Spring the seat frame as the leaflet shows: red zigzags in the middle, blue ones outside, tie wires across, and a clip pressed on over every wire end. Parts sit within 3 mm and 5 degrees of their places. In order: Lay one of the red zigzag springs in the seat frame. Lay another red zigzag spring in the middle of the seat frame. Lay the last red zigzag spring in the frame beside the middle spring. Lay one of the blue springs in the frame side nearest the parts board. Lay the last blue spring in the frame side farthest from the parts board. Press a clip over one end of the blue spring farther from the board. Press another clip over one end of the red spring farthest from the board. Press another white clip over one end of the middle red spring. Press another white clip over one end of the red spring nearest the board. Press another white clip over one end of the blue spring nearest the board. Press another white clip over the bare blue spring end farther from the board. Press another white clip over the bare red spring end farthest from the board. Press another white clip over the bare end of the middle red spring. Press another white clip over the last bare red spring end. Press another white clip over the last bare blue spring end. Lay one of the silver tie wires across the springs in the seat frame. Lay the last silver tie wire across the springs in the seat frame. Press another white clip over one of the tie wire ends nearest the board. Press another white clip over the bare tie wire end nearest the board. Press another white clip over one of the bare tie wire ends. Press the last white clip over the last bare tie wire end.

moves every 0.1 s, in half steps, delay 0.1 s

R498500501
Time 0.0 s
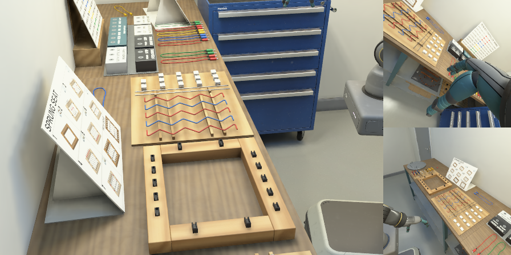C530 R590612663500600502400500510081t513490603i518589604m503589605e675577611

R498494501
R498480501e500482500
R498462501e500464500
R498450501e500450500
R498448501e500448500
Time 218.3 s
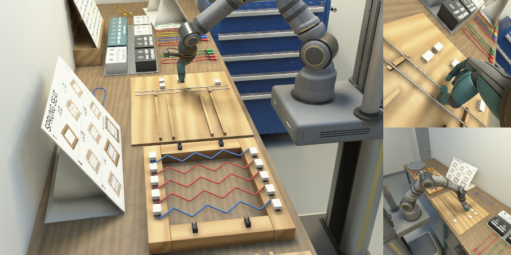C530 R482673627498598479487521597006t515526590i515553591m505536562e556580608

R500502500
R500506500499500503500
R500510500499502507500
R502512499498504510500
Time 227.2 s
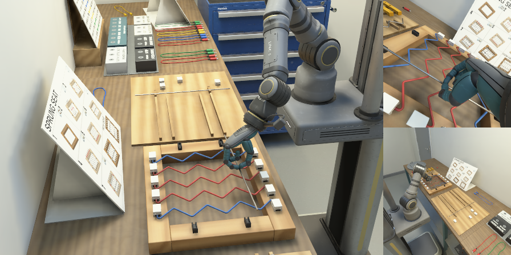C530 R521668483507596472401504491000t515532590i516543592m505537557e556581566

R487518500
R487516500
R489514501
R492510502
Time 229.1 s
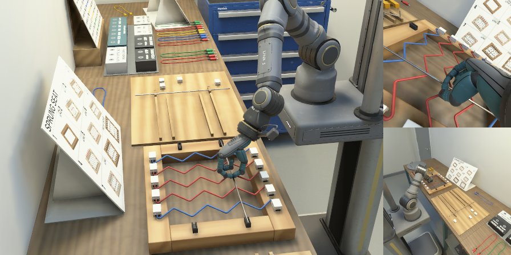C530 R517674482506596473401504490000t515532591i516544592m505537557e554585564

Rt500497500i500503500
Rt500496500i500504500
Ri499505500m500500501
Rt500500499m500500503
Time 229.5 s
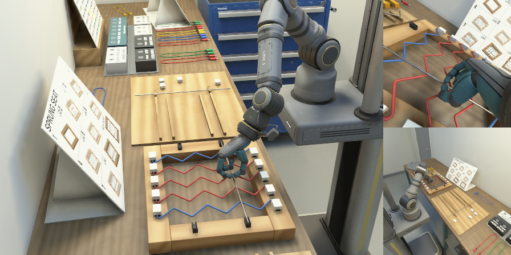C530 R517674482506596473401504490000t515529591i516546592m505537557e554585564

Rt500501500m500500504
Rm500500504
R501496502
R501488502
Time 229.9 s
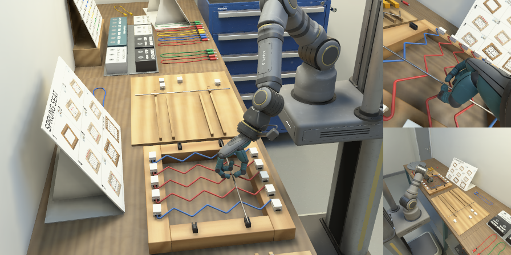C530 R517674482506596473401504490002t515529590i515550592m505537561e554585564

R497480508
R494470519m500500501
R488466539500504500500
R484464562500510500500
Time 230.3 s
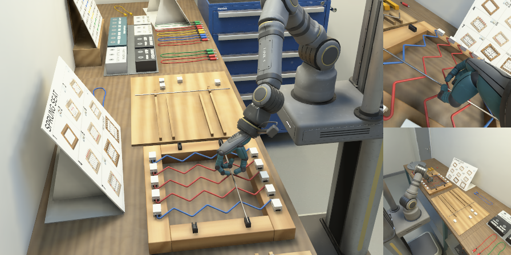C530 R517671483506596473401504490002t515529591i515550592m505537562e555583565

R477468588502518499500
R471472608504524498500
R469476621505532497500
R468480628507538496500e542466548
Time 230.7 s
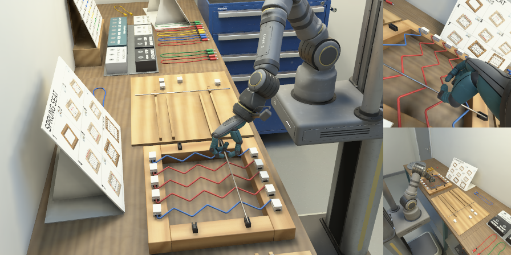C530 R514666496504596473400504499002t515529591i515550592m506537562e560576573

R469486630508542498500e540472540
R471490629510544497500
R472492623510544497500
R472494619510546497500
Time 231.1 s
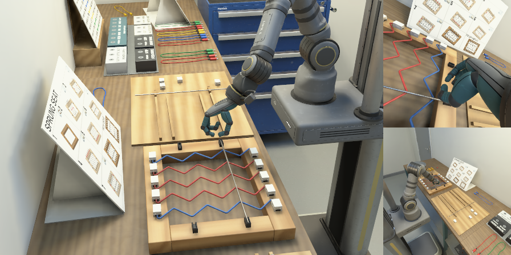C530 R508663518499597476403505522002t515529591i515550592m506537562e567571580

R471496617510546497500
R471496613508546498500
R471498611507546496500
R471498608508546498500
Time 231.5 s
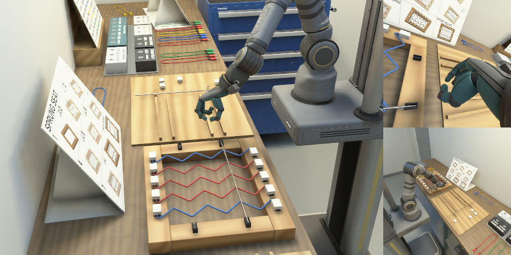C530 R504662539495598482412504548002t515529591i515550592m506537562e572569583

R471500608510544497500
R471498608510544497500
R472498610510544497500
R472500610508546498500
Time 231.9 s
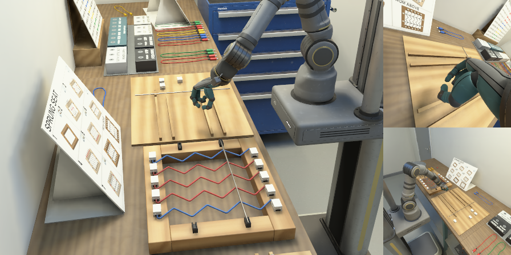C530 R499662558493599488428503570002t515529591i515550592m506537562e572568585

R471502613508546498500
R470504618508546498500
R469506621508544498500e466514526
R466510624508544498500
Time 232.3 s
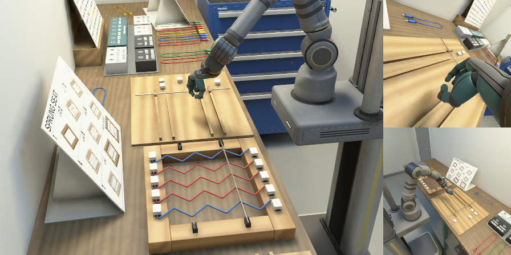C530 R494662577492600495450500587002t515529591i515550592m506537562e569569588

R467512626508542498500
R467514626508538498500
R470518623506532499500
R471522613506526499500
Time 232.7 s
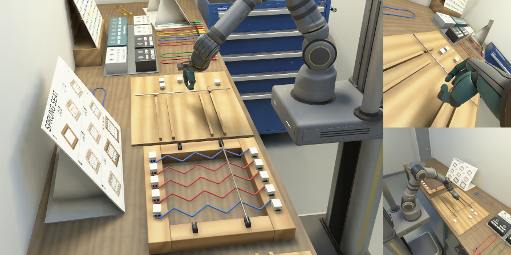C530 R488664601493600502476496597002t515529591i515550592m506537562e560574594

R475524598504520500500
R480526577
R487526554
R491524531
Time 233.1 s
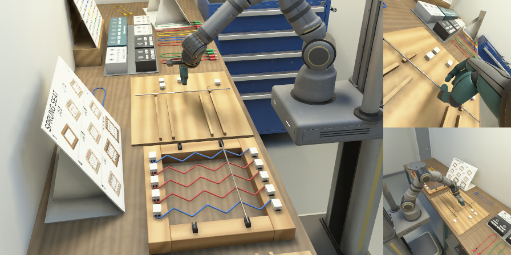C530 R484668616494600505486494599002t515529591i515550592m506537562e556577597

R496518515
R498510505
hold
hold
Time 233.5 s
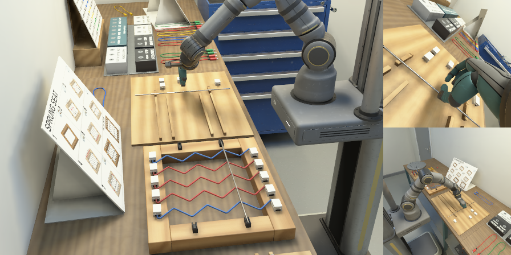C530 R483672620493600505487494599002t515529591i515550592m506537562e554579598

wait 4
R500500500
hold
hold
R500500500499500498500t500497500i499503500
R498502501
Rt500497500
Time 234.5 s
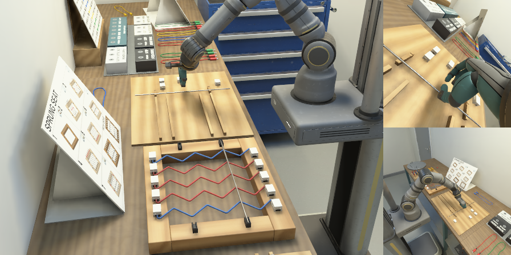C530 R483672620493600505487494599002t515529591i515551592m506537563e554579598

hold
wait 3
R496500500
R493500499
R485500496
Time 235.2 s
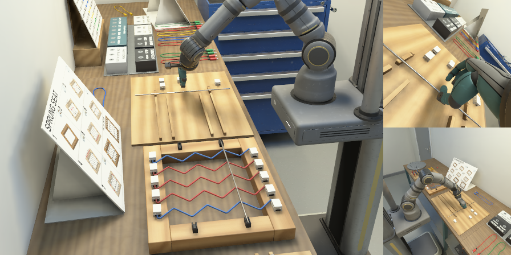C530 R483672620494600505486494599006t515526591i515553592m506537563e553579598

R478498496502502499500
R478498496
R483500497
hold
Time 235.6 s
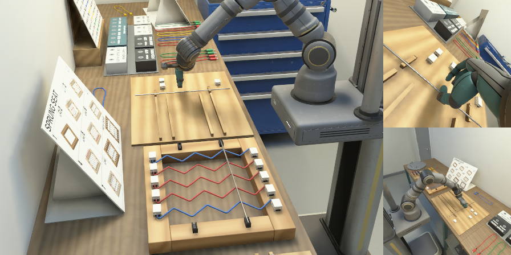C530 R480672619495600505487494599006t515526591i515553592m506537563e551581598

hold
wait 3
R498500501497500499500
R496500502
hold
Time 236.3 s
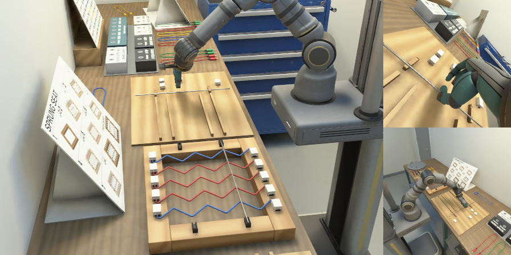C530 R479672619495600505487494599006t515526591i515553592m506537563e550582598

hold
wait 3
R503500501
R510500502
R521500505501498502500
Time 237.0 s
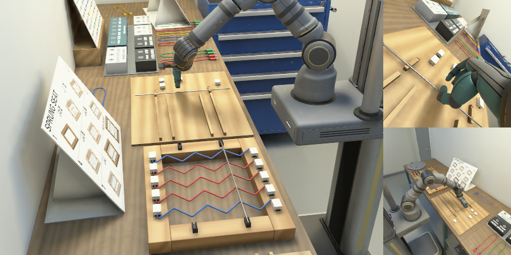C530 R479672619495600504487495599006t515526591i515553592m506537563e550582598

R529500508e519484506
R526498507
R519498506
hold
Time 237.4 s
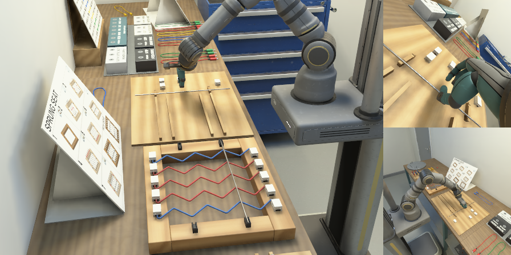C530 R483672620494600505486494599006t515526591i515553592m506537563e553579599

hold
R501500502
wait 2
R497498499
R495498498
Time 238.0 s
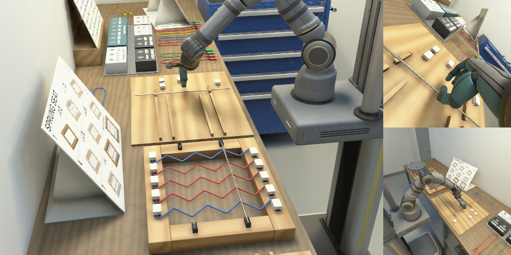C530 R484672621494600505486494599006t515526591i515553592m506537563e554579599

hold
R496500497
hold
hold
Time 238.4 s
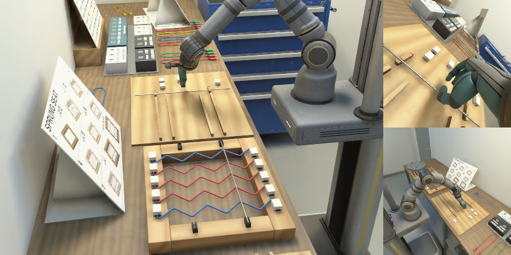C530 R483672620494600505486494599006t515526591i515553592m506537563e553579599

hold
R500502500
R500506500499500503500
R502510499499500507500
R502512499499500512500
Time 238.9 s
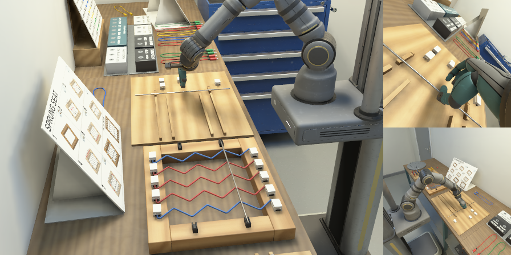C530 R483673620493600505487495599006t515526591i515553592m506537563e553579599

R502514499499500516500
R503514501497500517500
R503514501497500517500
R503514501497498517500
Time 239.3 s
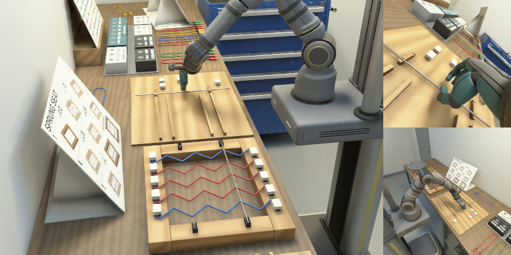C530 R483675620484599504487494599006t515526591i515553592m506537563e554579598

R503514501496498515500
R502512499497500513500
R500514500498500510500
R500516500
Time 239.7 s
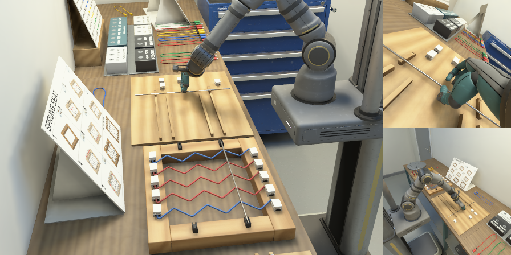C530 R484678620476597502487495599006t515526591i515553592m506537563e554578598

R500514500
R500510500
R501506502
hold
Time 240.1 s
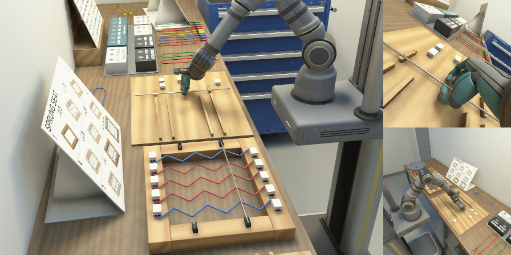C530 R484680620474597502487495599006t515526591i515553592m506537563e553579597

hold
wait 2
Rt500506500i501495500
hold
Ri501495500
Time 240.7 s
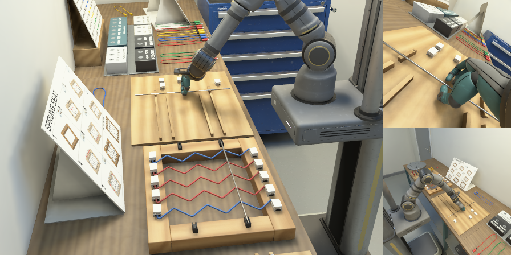C530 R484680620474597502487495599003t515528591i515551592m506537563e553579597

Rt500503500i500495500
Rt500502500i500495500
Rt500502500i501495500
Rt500499499i500499499
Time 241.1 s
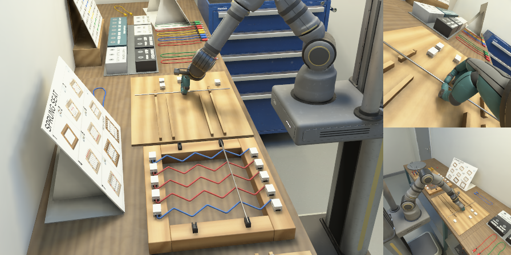C530 R484680620474597502487495599000t515532591i516546592m506537563e553579597

Rt500501498i500498498m500500499
Rt500503497i500497497m500500497
hold
Rt500503499m500500497
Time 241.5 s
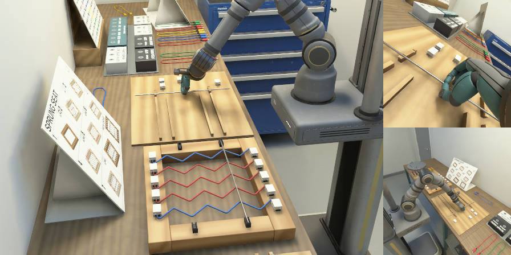C530 R484680620474597502487495599000t515532589i516544591m506537561e553579597

Rm500500497
hold
Rm500500497
Rt501503499
hold
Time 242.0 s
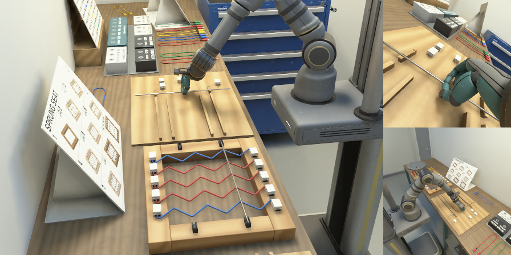C530 R484680620474597502487495599000t515532590i516544591m506537557e553579597

R498498501i501497499m500500498
R498494501
R500486500
R500478500
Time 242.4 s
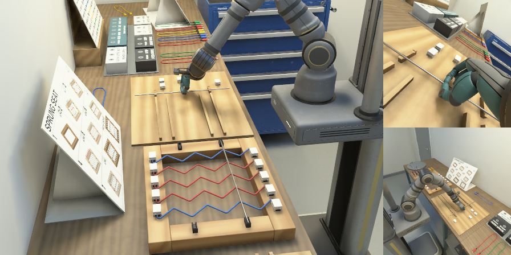C530 R484680620474597502487495599000t515532590i516544591m506537555e553579597

R500468496
R501460488
R504456476t500504498i500496498m500501499
R503454461500496500500
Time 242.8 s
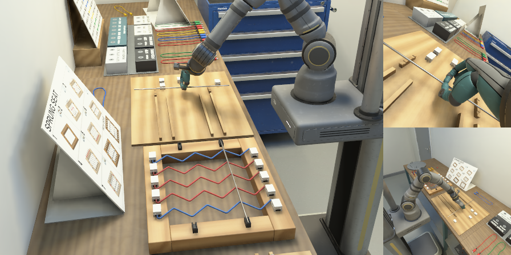C530 R484674619474597502487495599000t515532590i517544591m506537555e556577597

R502454445500492500500
R503456429500486500500
R504460415499480498500
R506464401497474499500
